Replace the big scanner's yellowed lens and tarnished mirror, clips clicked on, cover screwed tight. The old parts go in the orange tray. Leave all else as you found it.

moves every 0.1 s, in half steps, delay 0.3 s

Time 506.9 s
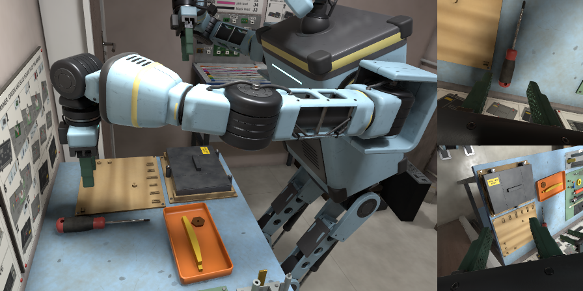C529 R485561496515586450525448418054e495553587 L444599393498600500526500403050e521551378

done
